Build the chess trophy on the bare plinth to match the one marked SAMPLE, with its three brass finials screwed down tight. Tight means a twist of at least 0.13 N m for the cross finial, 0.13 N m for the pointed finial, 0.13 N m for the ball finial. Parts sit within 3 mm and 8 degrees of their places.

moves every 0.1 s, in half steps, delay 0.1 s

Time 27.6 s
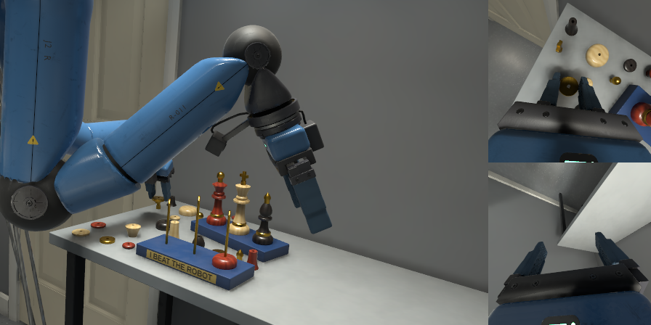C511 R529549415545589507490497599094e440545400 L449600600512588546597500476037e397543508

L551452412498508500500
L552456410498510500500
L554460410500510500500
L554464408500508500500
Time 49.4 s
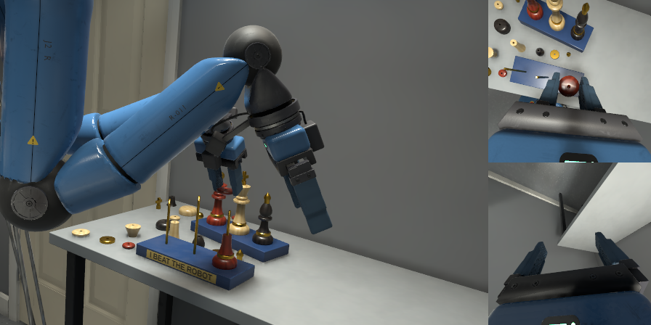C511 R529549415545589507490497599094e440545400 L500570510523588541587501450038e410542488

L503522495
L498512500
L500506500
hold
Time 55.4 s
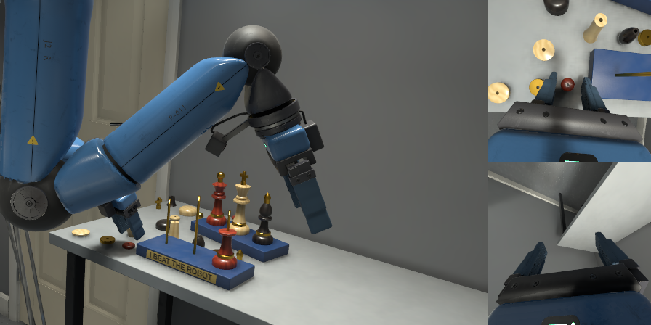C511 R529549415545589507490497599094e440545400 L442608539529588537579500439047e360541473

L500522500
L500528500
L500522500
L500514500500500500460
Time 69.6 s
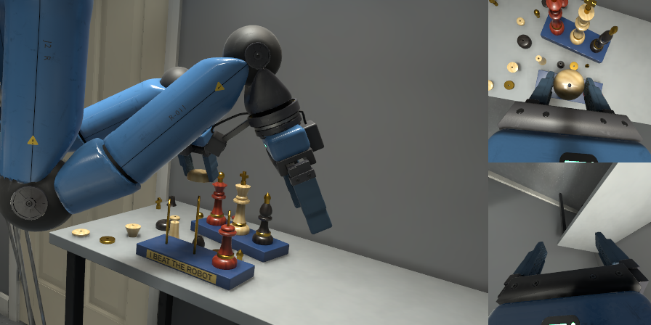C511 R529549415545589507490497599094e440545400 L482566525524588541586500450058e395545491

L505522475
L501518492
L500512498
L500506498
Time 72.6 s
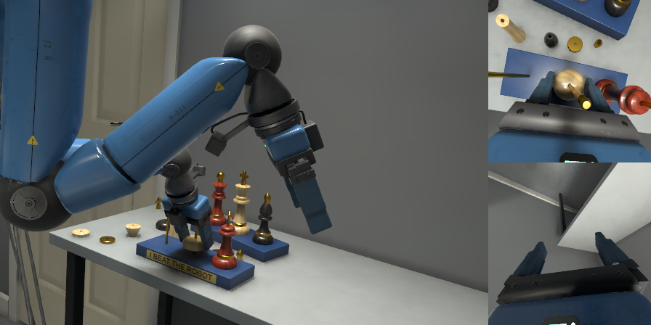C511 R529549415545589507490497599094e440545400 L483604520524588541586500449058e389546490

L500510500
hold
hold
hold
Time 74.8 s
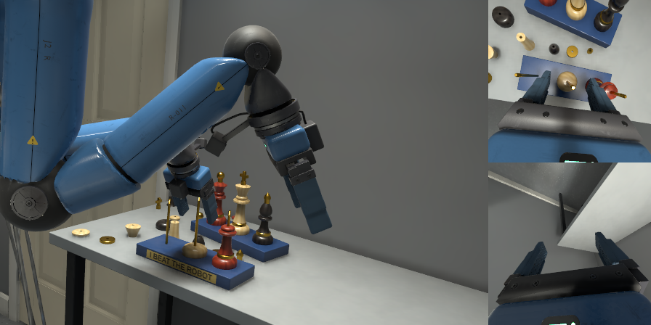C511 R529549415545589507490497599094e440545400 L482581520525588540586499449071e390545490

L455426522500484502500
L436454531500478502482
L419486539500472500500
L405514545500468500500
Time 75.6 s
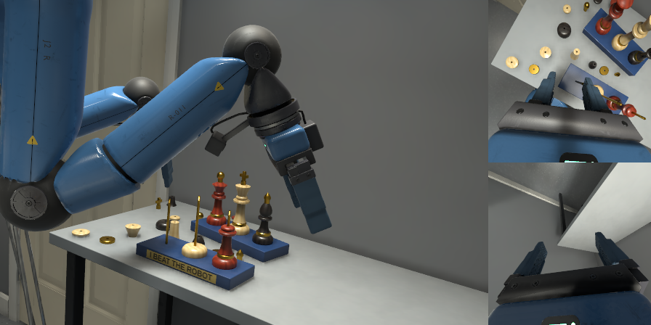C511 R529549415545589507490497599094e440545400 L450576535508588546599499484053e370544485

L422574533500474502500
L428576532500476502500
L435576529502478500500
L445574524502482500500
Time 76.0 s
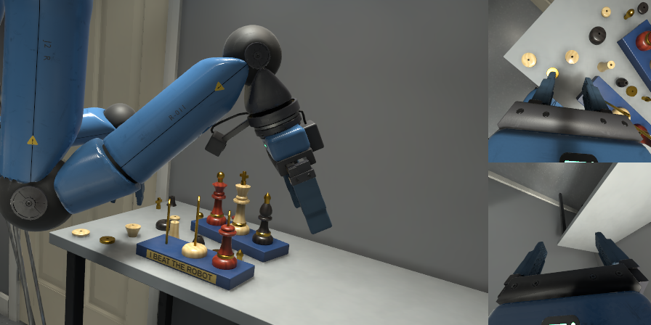C511 R529549415545589507490497599094e440545400 L435590541499588547600500501053e364543479

L460566518500488500500
L475554511500492500500
L489538506
L496522503
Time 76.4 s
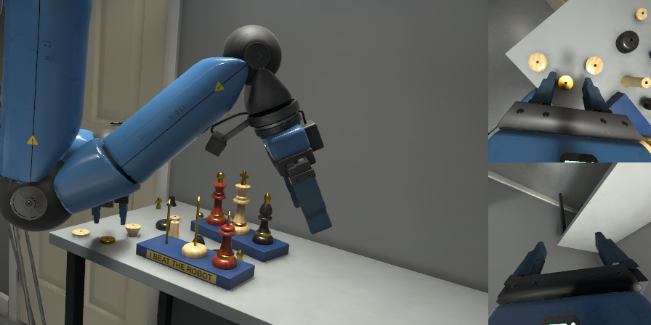C511 R529549415545589507490497599094e440545400 L426605545495588546599500512053e362542475

L498510500
L498502500500498500500
hold
hold
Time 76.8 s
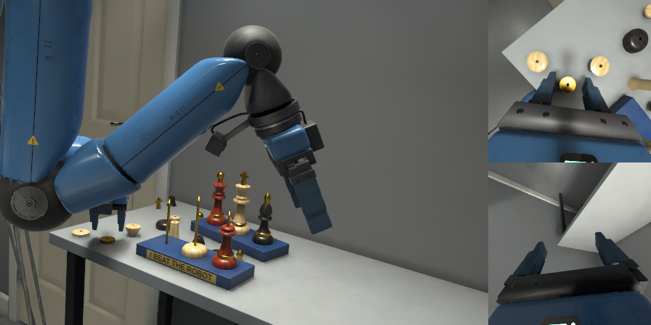C511 R529549415545589507490497599094e440545400 L425608546494588547599500513053e363542475

L502508500
L502516498
L502524500
L500528500
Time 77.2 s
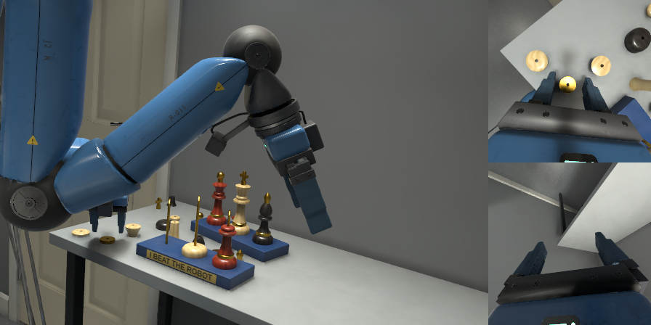C511 R529549415545589507490497599094e440545400 L425610545494588547599500513053e363542476

L500522500
L500514500500500500460
L500508500500500500460
L500504498500500500460
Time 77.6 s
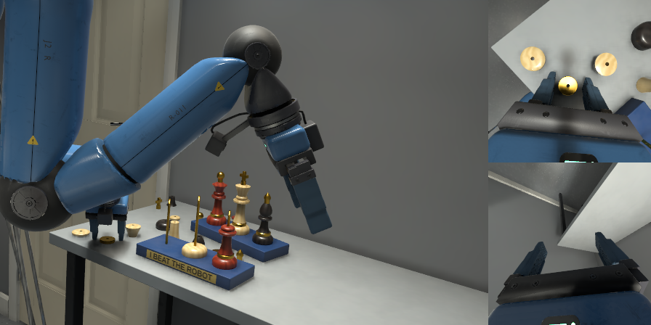C511 R529549415545589507490497599094e440545400 L425615546494588547599500513053e364542476

hold
L498500500500500500460
L498498500500500500490
L500498500500500500490
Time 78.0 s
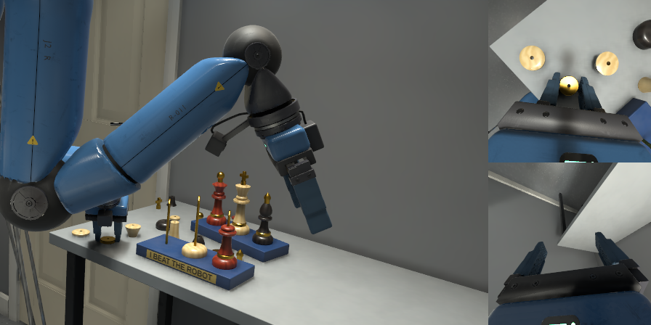C511 R529549415545589507490497599094e440545400 L425615546494588547599500513037e364542476

L500500500500500500490
L500500500
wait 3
L500488500
L500474500
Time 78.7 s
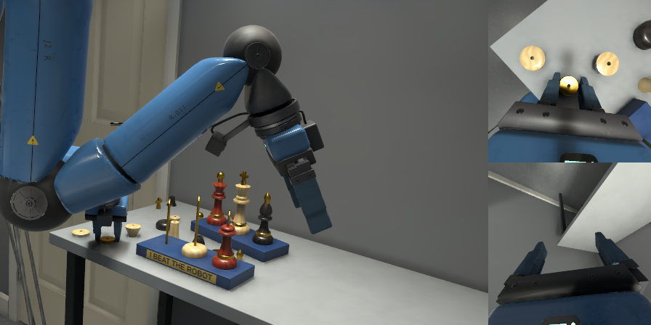C511 R529549415545589507490497599094e440545400 L425615546494588547599500513036e364542476

L504452497500502500500
L511430494500504500500
L527416488500508500500
L542412482500514500500
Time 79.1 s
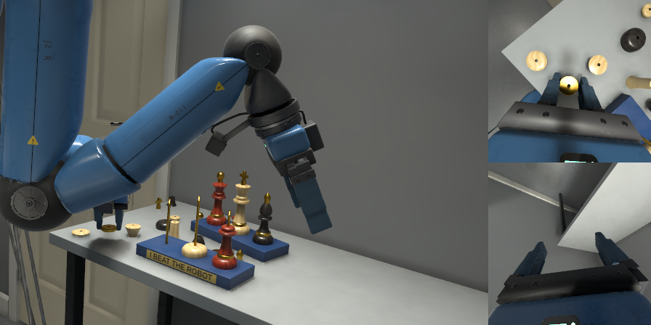C511 R529549415545589507490497599094e440545400 L427602545495588547599500511036e362542476

L558418478500520500500
L569426472500522500500
L576432467500524500500
L582438467500526500500
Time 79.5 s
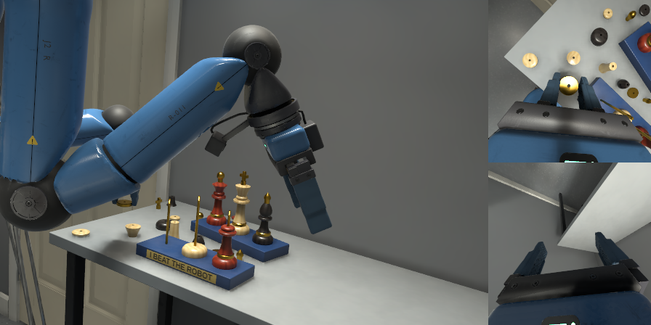C511 R529549415545589507490497599094e440545400 L440585539502588547600500496036e366544483

L586446464498528500500
L590452461498530500500
L593458459500532500500
L593466459500532500500
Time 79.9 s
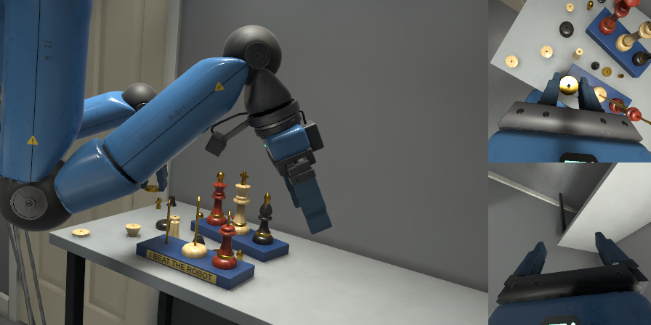C511 R529549415545589507490497599094e440545400 L459573531512588545597500474036e379545488

L588474462500528500500
L580482465500526500500
L565494471500522498500
L547504477498518498500
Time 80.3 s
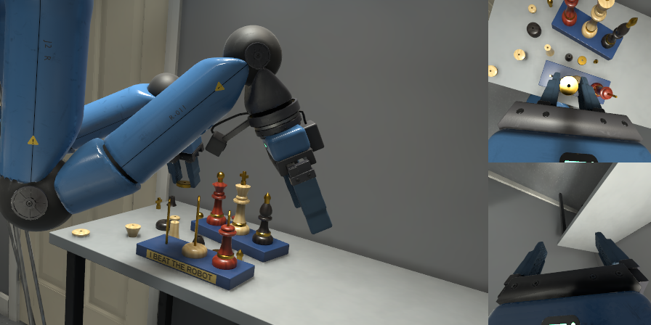C511 R529549415545589507490497599094e440545400 L478568523521588542589501455036e392545490

L526510486
L511512494500504500500
L502510500
L500504500
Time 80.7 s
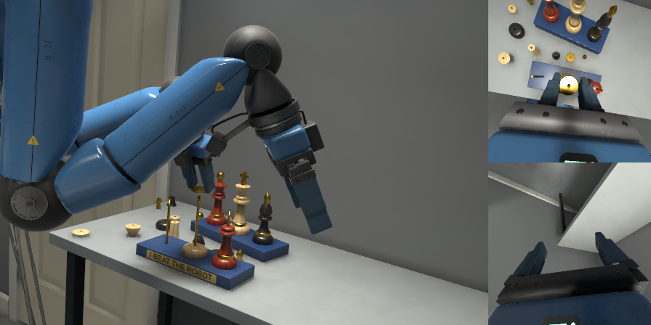C511 R529549415545589507490497599094e440545400 L483571520524588540586500449036e394545490

hold
hold
L500504500
L500506500
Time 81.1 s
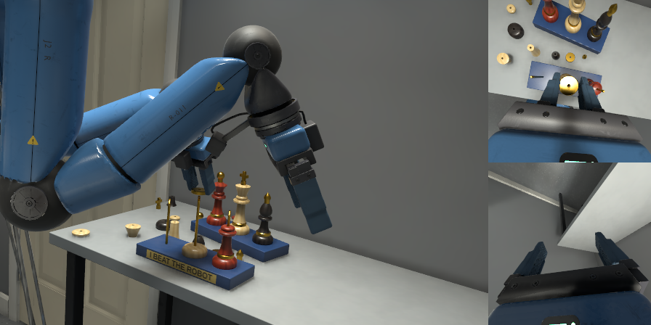C511 R529549415545589507490497599094e440545400 L483571520524588540586500449036e394545490

L498508498
L498508498
L500506500
L500506500
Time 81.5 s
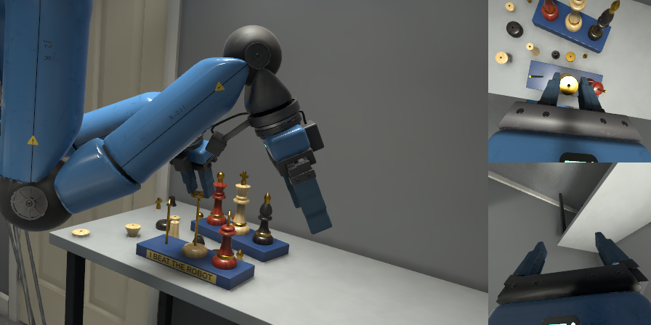C511 R529549415545589507490497599094e440545400 L483573520524588540586500449036e393545490

L500504500
hold
hold
L500508500
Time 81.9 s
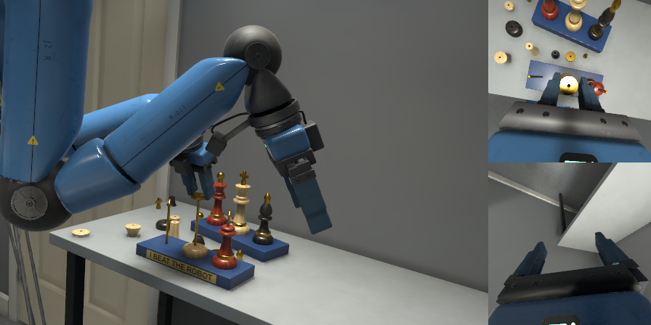C511 R529549415545589507490497599094e440545400 L483574520524588540586500449036e393545490

L500520500
L500536500
L500550500
L500556500
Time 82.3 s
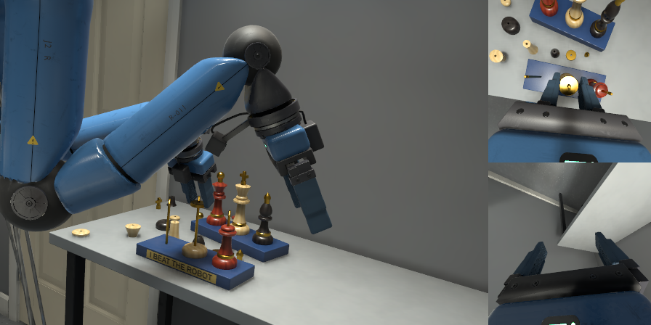C511 R529549415545589507490497599094e440545400 L483580520524588540586500449036e392545490

L498560500
L498560500
L500558498
L500552498
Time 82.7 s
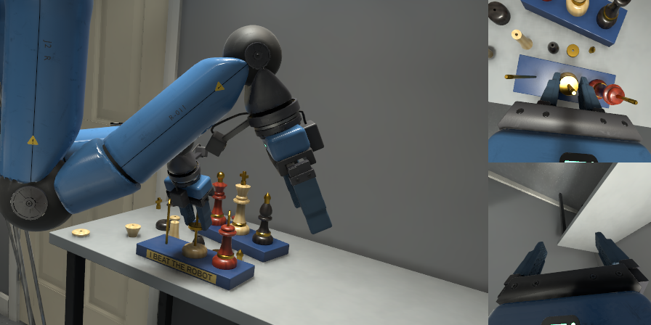C511 R529549415545589507490497599094e440545400 L483595520524588540586500449036e390545490

L500542500
L500528500
L500516500500500498514
hold
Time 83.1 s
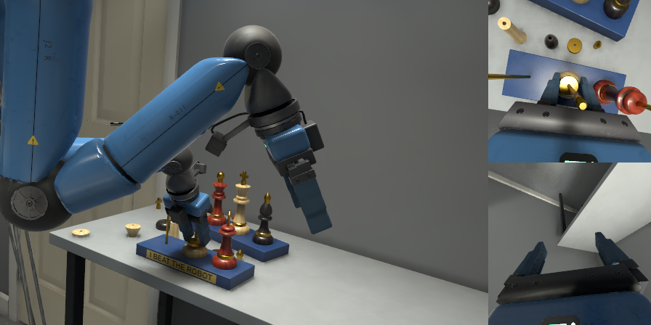C511 R529549415545589507490497599094e440545400 L483602520524588540586500449036e389545490

L500502500
hold
hold
hold
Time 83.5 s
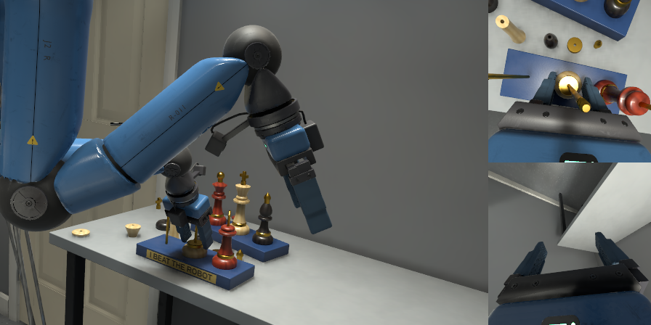C511 R529549415545589507490497599094e440545400 L483602520524588540586500449050e389545490

hold
hold
L498486500
L498470500
L500448500
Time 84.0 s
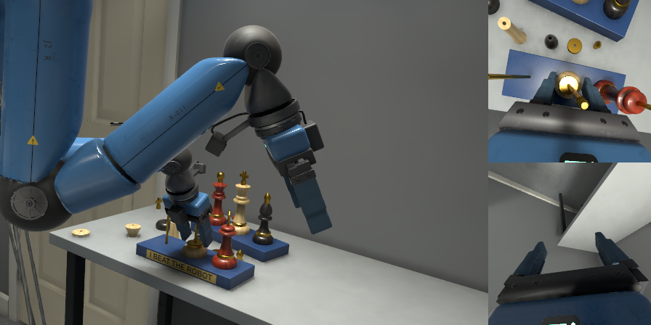C511 R529549415545589507490497599094e440545400 L483600520525588540586500449050e389546490

L502428502
L508420517
L515424534
L518444560500498502500
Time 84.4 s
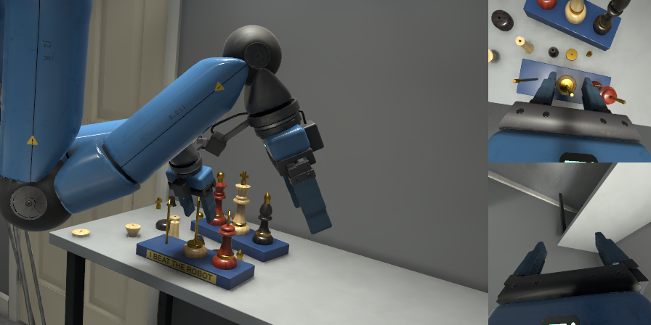C511 R529549415545589507490497599094e440545400 L485583524525588540586499449050e392545490

L519468580500496502500
L506496590500496500500
L486518593500496500500
L461536584
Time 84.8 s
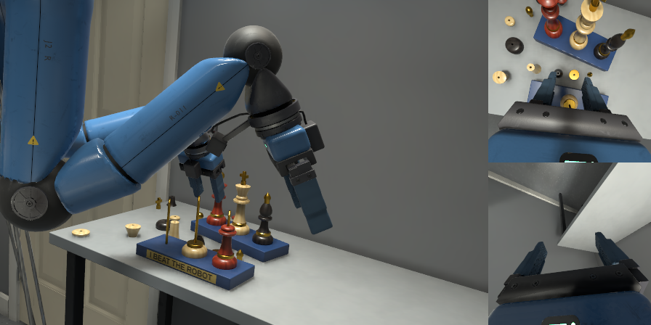C511 R529549415545589507490497599094e440545400 L486581543523589540587500451050e398544494

L443548568502498500500
L432554552502496500500
L432552536
L444548522
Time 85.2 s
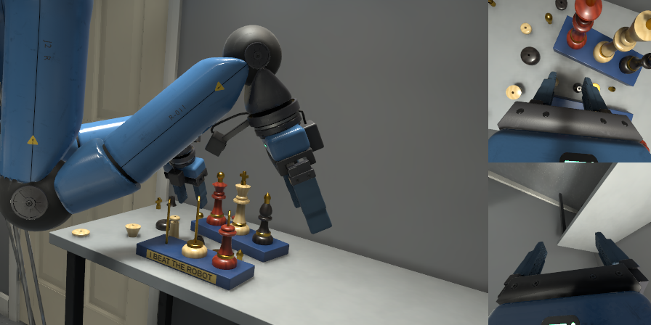C511 R529549415545589507490497599094e440545400 L472592555522588541588500453050e390545492

L459540514
L475530506500498500500
L488520502
L496508501
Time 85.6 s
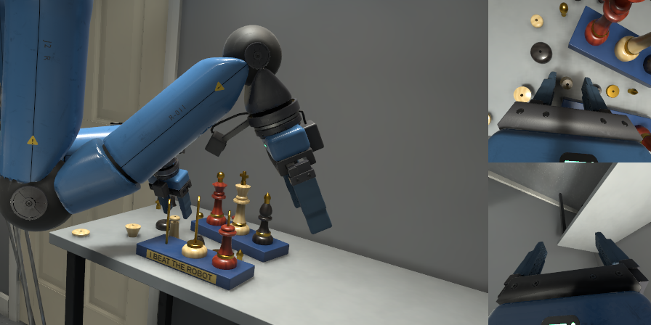C511 R529549415545589507490497599094e440545400 L466599557522588541589500454050e386546490

L498502500
hold
hold
L500508498
L500518498
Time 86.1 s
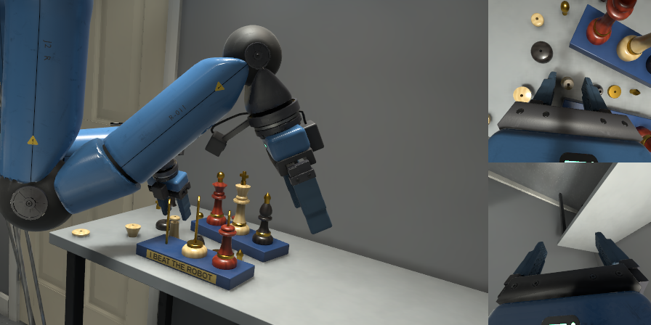C511 R529549415545589507490497599094e440545400 L466600557522588541589500454050e386546490

L500528498
L502532498
L500526498
L500516500500500500460
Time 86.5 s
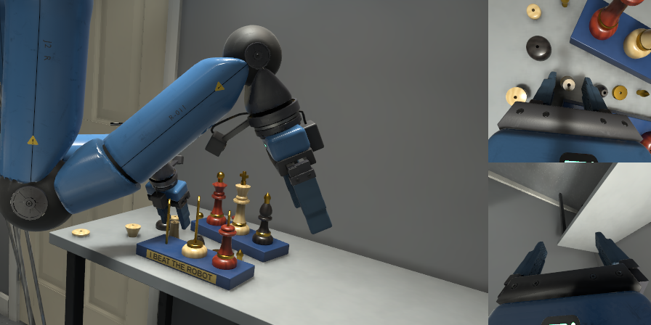C511 R529549415545589507490497599094e440545400 L466606557522588541589500454050e386546490

L500508500500500500460
L500504500502500500460
L500500500502500500460
L500500500500500500472
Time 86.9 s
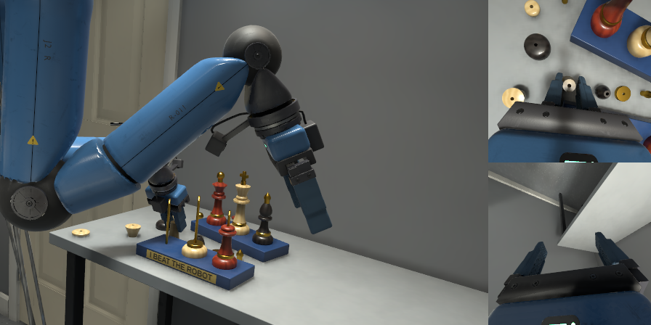C511 R529549415545589507490497599094e440545400 L466608557522588542589500454023e386546490

hold
hold
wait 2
L498486500
L500470498
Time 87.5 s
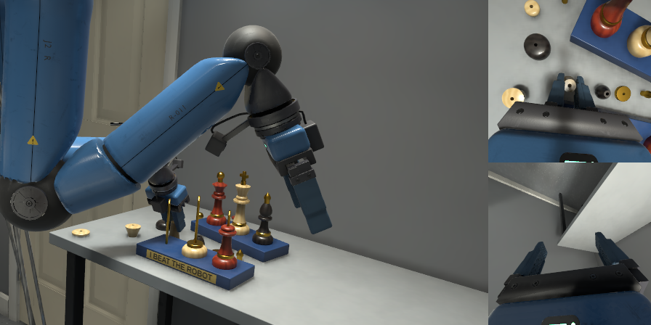C511 R529549415545589507490497599094e440545400 L466607557522588542589500454022e386546490

L503448492
L507426481
L515412466500502500500
L523410450
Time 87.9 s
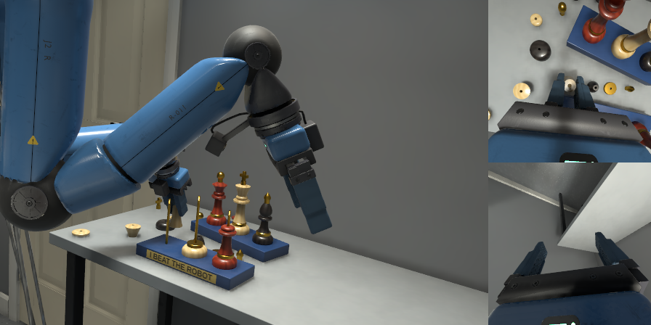C511 R529549415545589507490497599094e440545400 L467594554522588542589500453022e385546490

L528412440498502500500
L531416433498504500500
L533422429500504500500
L534430427500504500500
